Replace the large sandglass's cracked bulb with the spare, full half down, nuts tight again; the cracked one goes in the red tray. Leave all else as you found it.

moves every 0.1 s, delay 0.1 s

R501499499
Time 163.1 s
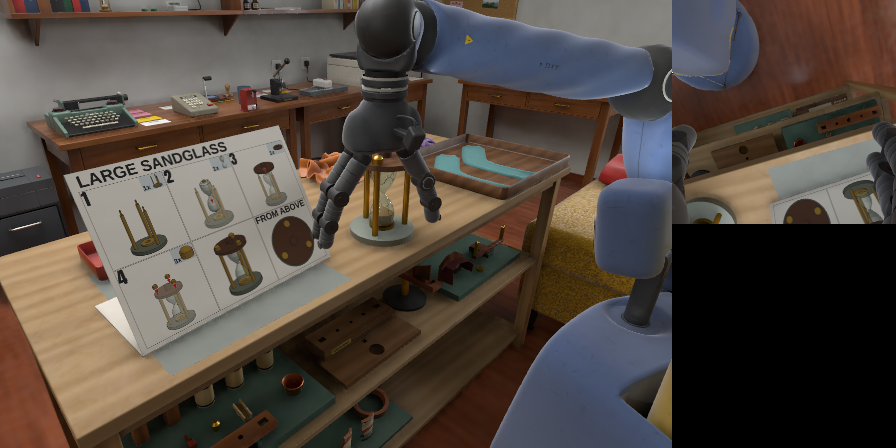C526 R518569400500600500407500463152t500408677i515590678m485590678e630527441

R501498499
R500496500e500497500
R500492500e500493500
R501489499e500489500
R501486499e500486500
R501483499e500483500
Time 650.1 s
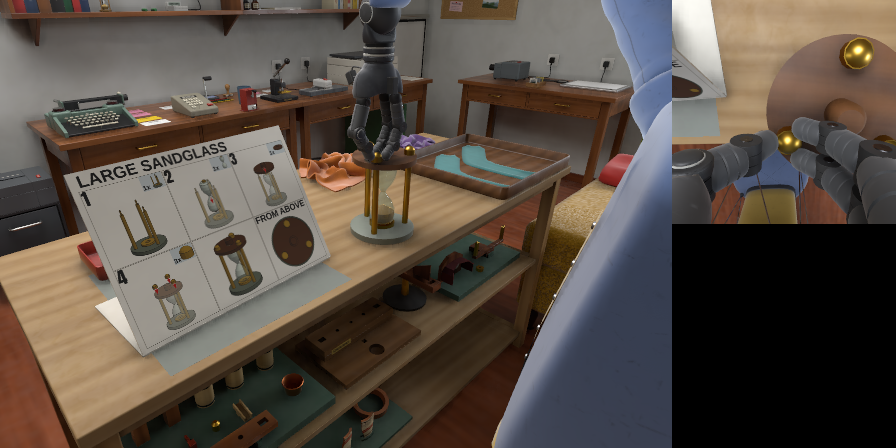C526 R522567481500600499582500557011t500483676i515516678m485517678e629458504

R499501499500538500500t500503498i500496498m500495498e499501500
R499501499500538500500t500504498i500495498m500494498
R499500498501538500500t500505498
R500501499500538500500i500494498m500493498e499507506
R500501498500537500500t500506498i500493498
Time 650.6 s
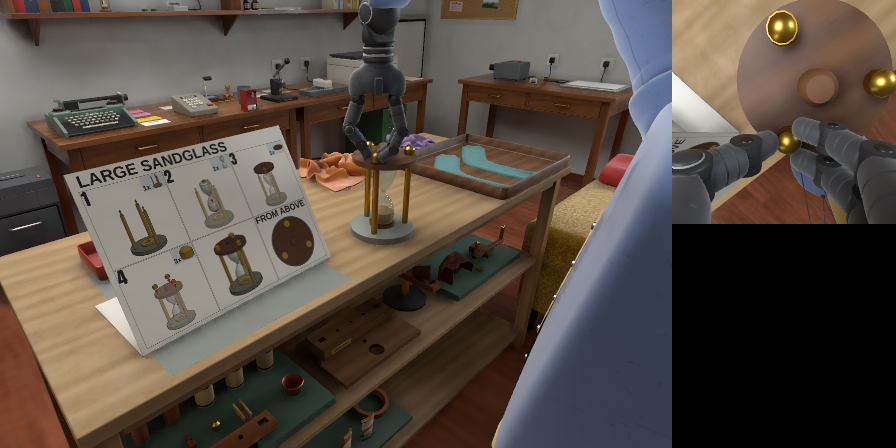C526 R522567481500600500600500491011t500484675i515516677m485517677e628459505

R500500498500537500500t500507498m500492498
R500501499500538500500t500508497i500493498e500508508
R500501499500538500500i500492497m500492497
R500501498500538500500t500509496m500491497
R500501498500538500500e501502501
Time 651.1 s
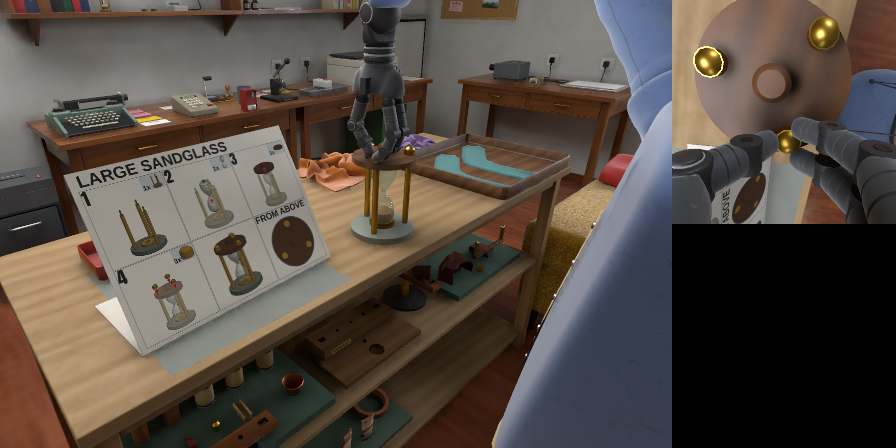C526 R523567482500600500571500430010t500484675i515516677m485516677e628461507

R500501498500537500500t500511496i500491497m500490497e502492492
R500501498500537500500
R500501498500538500500t500512495i500490496m500490496e500504503
R500501499500538500500
R499501498500537500500i500491497
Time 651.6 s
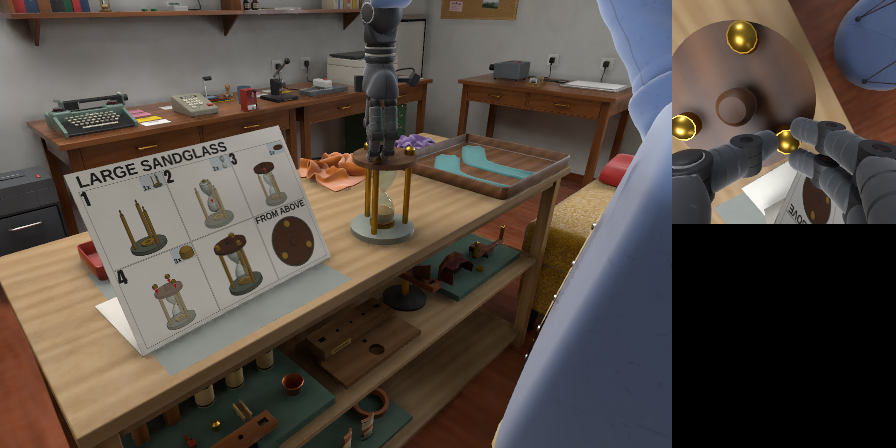C526 R523567482500600500510500400009t500484675i515515677m485515677e629461506

R500501498500538500500e499507506
R500501498500538500500e501499500
R499501498500537500500
R499501498500537500500e500505504
R499501498500538500500e501501500
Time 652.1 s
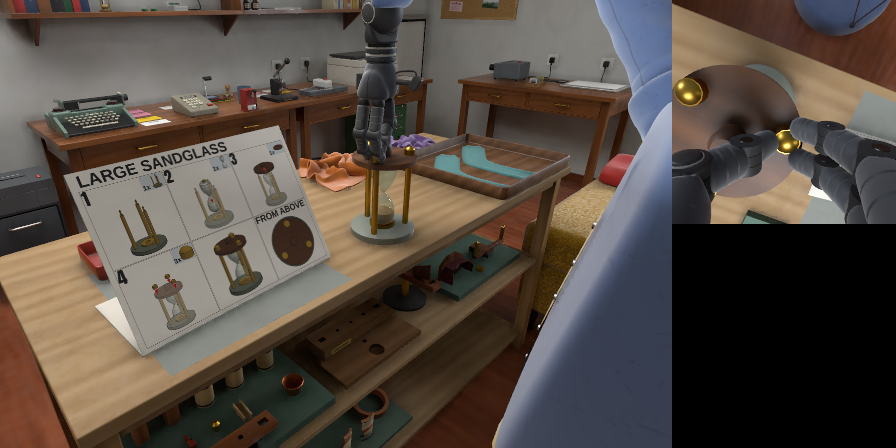C526 R524567481500600500444500417009t500483675i515515677m485515677e629462508

R500501498500538500500e503493493
R499501498500538500500
R500501498500538500500e501503504
R500501498500537500500t500512495i500494497m500493497
R500501498500537500500
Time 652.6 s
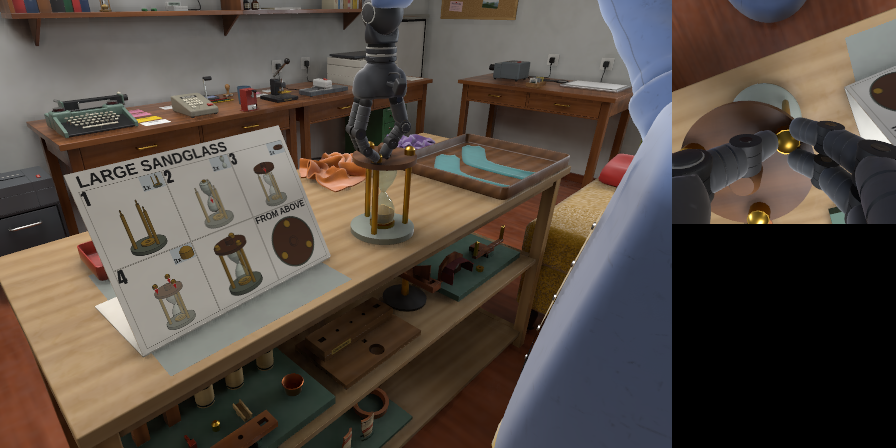C526 R524567481501600500404501472009t500483675i515514677m485515677e630460506

R500501498500538500500t500510496i500495498m500494498e501508507
R499501498501538501500
R499501498501537500500e500506505
R499501498500535500500e501498497
R499501498500528500500e503492493
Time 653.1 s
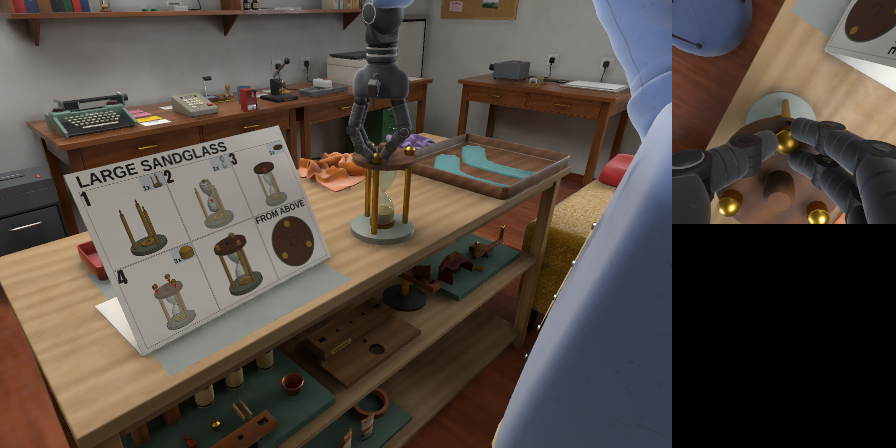C526 R524567480501600500408501539009t500483675i515515677m485515677e629463508

R499501498500519500500
R499501499500509500500
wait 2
Rt500506498i500497499m500496499
Rt500501500i500499500m500499500
Rt500499500i500501500m500501500
Rt500498500i500503500m500503500
Rt500497500i500504500m500504500
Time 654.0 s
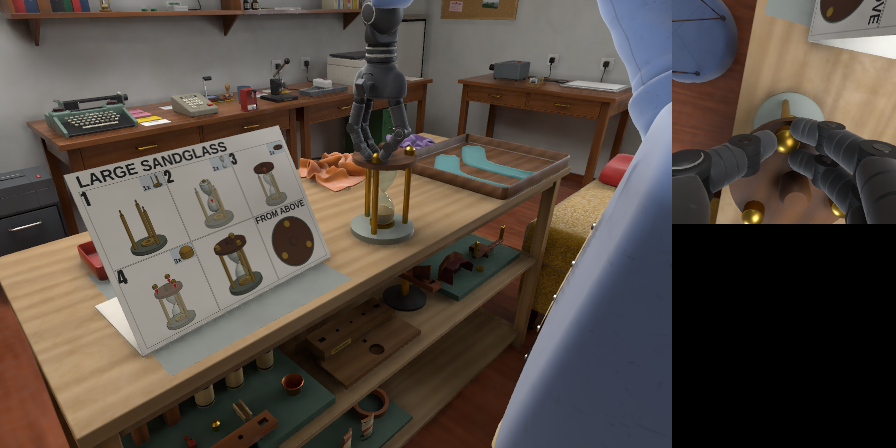C526 R524567480501600500419501559011t500482676i515515677m485515677e629461506

Ri500504500
Rt500498500m500503500
Rm500501500
R500498498
Ri500501500m500501500
R500497498t500499501i500502501m500502501
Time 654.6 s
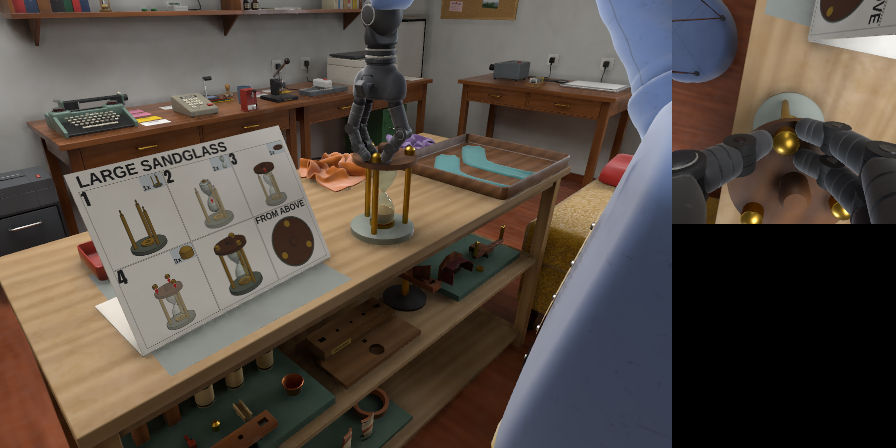C526 R524568480501600500419501559019t500478676i515520677m485520677e629461506

R501494498t500498501i500503501
R501492498500497500500m500502501
R500492499500487500500e504495496
R500493499500475500500t500499500
R500495499500463500500m500501500e503494494
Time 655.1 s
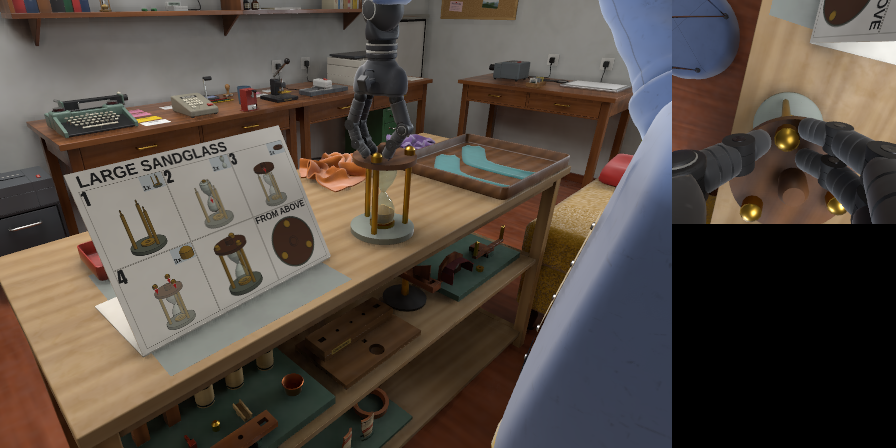C526 R524565480500600500415501552023t500477677i515522678m485522678e630459505

R500498500500455500500
R500499500501453500500e502494495
R500499500501453500500e503493494
R500499500500453500500
R500499500500453500500e502494495
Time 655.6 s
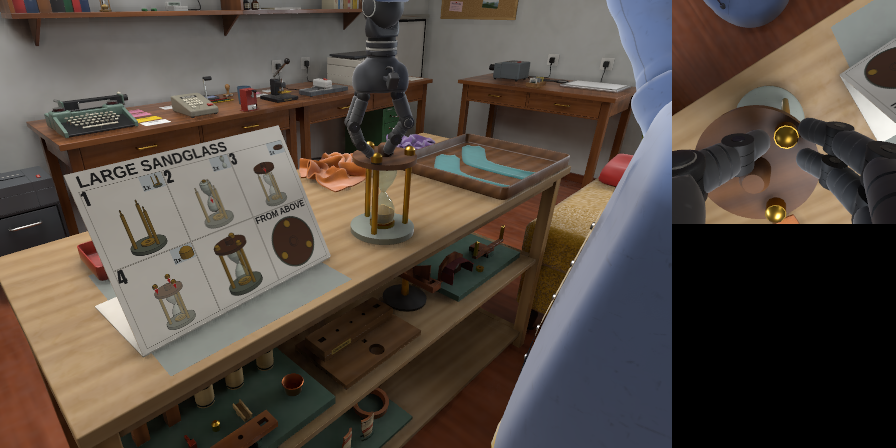C526 R524564481500600500403500476024t500476677i515522678m485523678e631455501

R499499500500452500500
R499499499500451500500e500493492
R499499499500451500500
R499498499500451500500e501493492
R499499499500450500500
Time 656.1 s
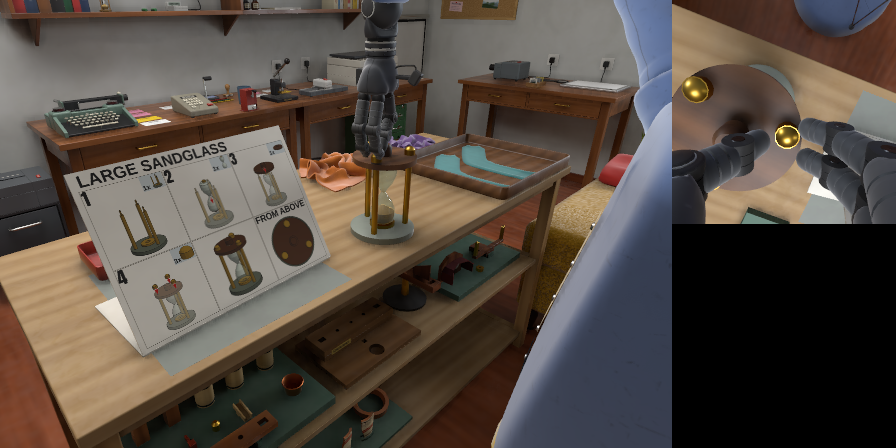C526 R524565481500600500459500409024t500476677i515522678m485523678e631452497

R498499499500450501500e500492491
R498499498500451501500
R499498498501451500500e499491490
R499498498501451500500
R498498497500450500500e499492489
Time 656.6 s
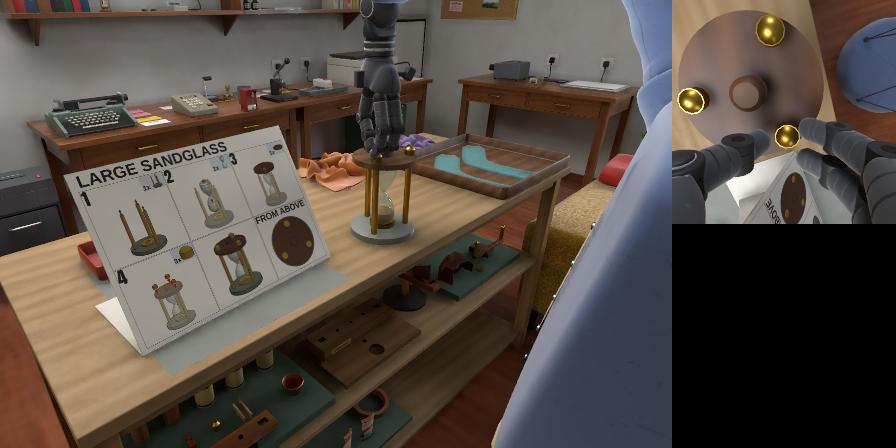C526 R523565482500600500547500412024t500476677i515522678m485523678e631447492

R499499497500450500500
R499499497500451500500e500491489
R500499498500451501500
R500499497500451500500e500492489
R500499497500450500500
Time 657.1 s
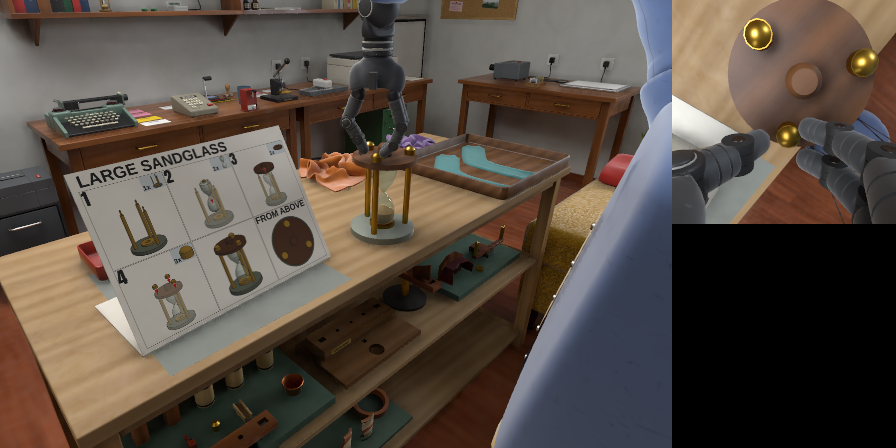C526 R522565481500600500599500484024t500476677i515522678m485523678e630442485

R500498497500450500500e499491487
R501498497500451501500
R501498497500451501500e500491487
R501499497500450500500
R501499497500450500500
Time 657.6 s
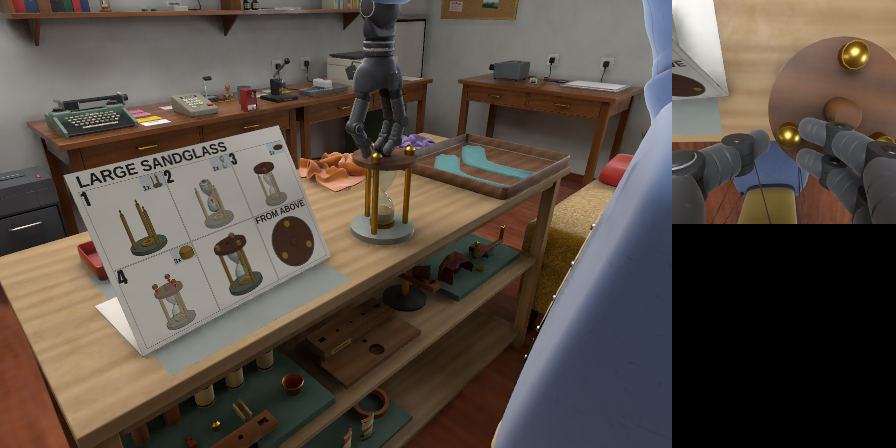C526 R522565480500600500572500570024t500476677i515522678m485523678e630437478

R501498498500451500500e500493487
R502498499500451500500
R502498498500451500500
R502499498500457500500e501498497
R501499498500466500500e503506512
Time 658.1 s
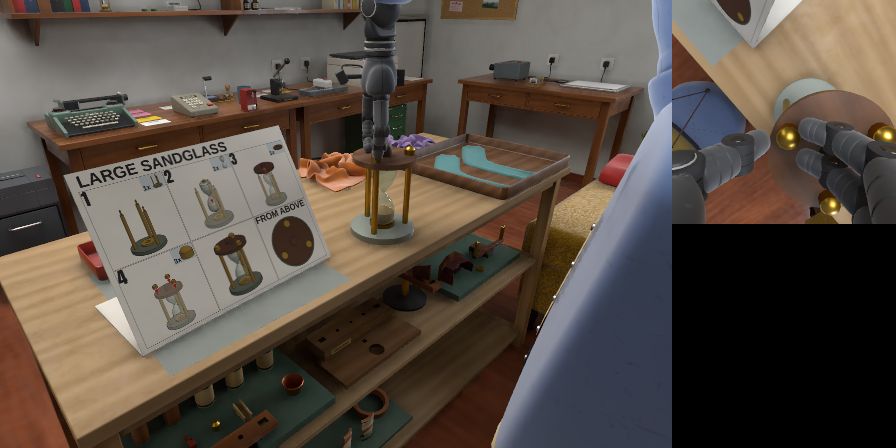C526 R523564480501600500488500599024t500476677i515522678m485523678e629432470

R500501499500479500500e503511521
R500503500e501511520
R500505499500498500500e500510517
R500505498e499510516
R500504498e500510516
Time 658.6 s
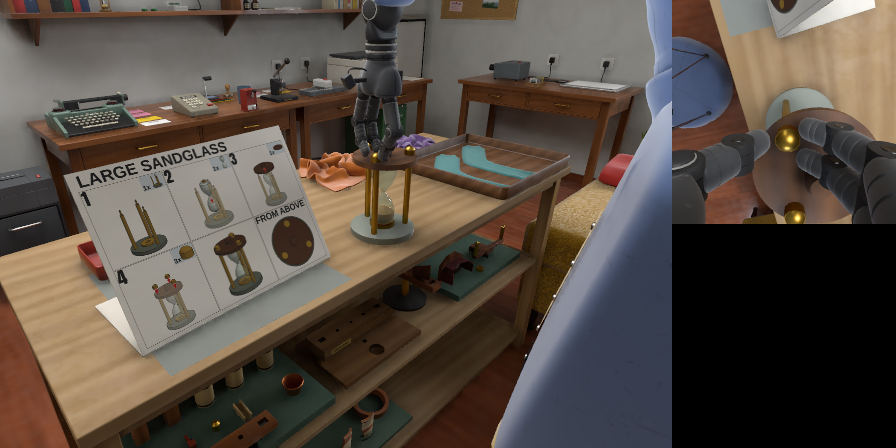C526 R523566480500600499455501589024t500476677i515522678m485523678e630436477

R500503498e500510515
hold
hold
Rt500501500m500499500
Rt500505500i500496500m500495500
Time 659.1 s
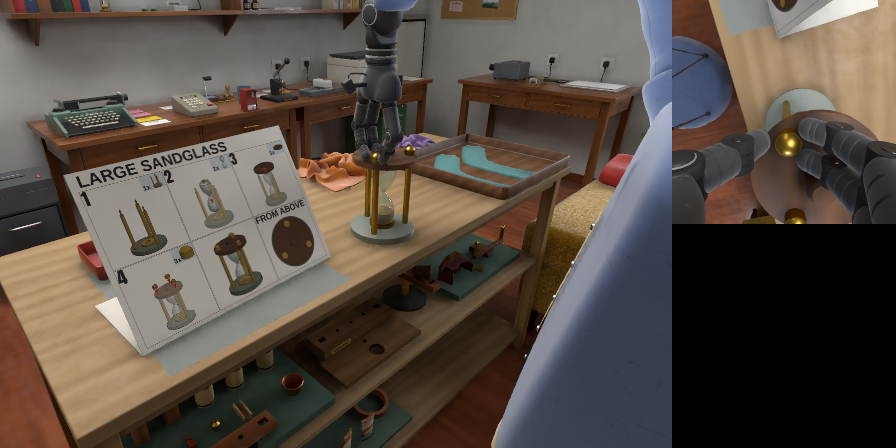C526 R523568480500600499455501589024t500476677i515522678m485523678e630439482

hold
Rt500505500i500496500m500501500
Rt500504500i500496500m500501499
Ri500496500
Rt500506497i500495498m500492498
Rt500517492i500487495m500482495
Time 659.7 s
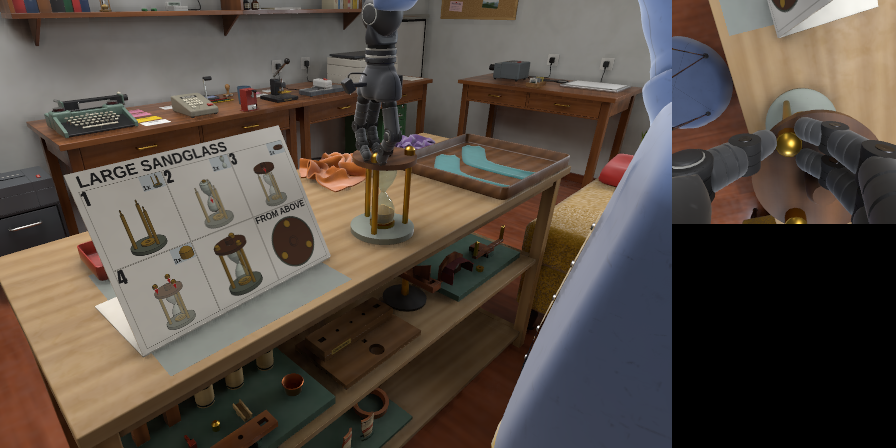C526 R523568480500600500455501589016t500482677i515518678m485522678e630439482

Rt500527486i500479491m500475491
Rt500523488i500482492m500479492
Rt500518492i500488495m500483494
Rt500516493i500491496m500484494
Rm500484495
Rt500515494m500485495
R501499499500503500500i500491497e500505508
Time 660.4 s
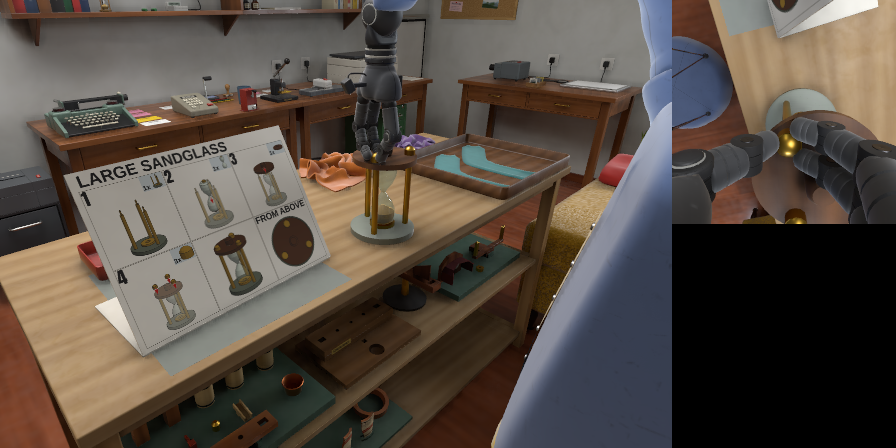C526 R523568480500600499455501589011t500484675i515515677m485520678e630439482

R501499499500507500500t500516493m500484494e501509514
R501499500500511500500t500518492i500489496m500482493e501514519
R500499499501515500500t500519491i500487495m500481493e500518523
R500500499501520500500t500520491e499523528
R500500500500525500500i500488495e498528533
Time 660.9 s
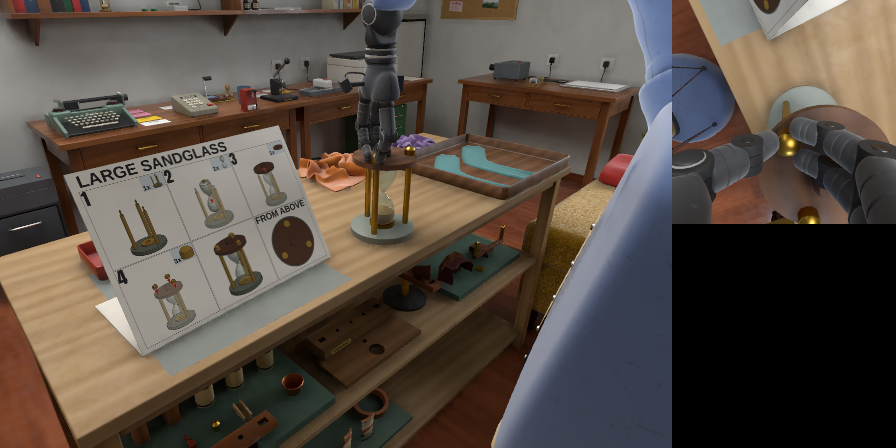C526 R523568480500600500473500596010t500484676i515514677m485520678e631444489

R500499500500529500500t500519491i500489495e497525528
R500500499500534499500m500483493
R500501499500538500500t500517492i500494497m500483493
R501501499500538500500t500515493i500495499m500482493
R501501499500538500500i500496499e499508508
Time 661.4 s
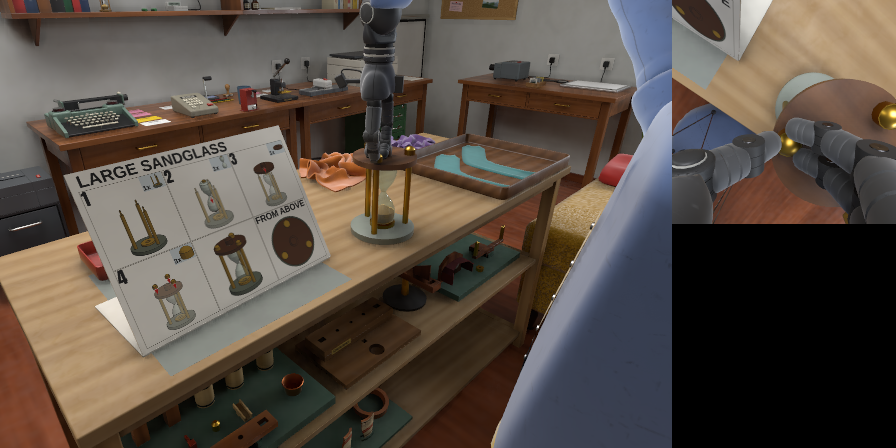C526 R522567480500600500531500595007t500486675i515511675m485520678e630454500

R501501499499538499500
R501501498499538499500t500511495i500499500m500485494
R501502499500538500500t500507497i500502501m500488495e498507507
R501502499500538500500t500504499i500505503m500491497
R501501498500538499500t500501500i500508504m500494498
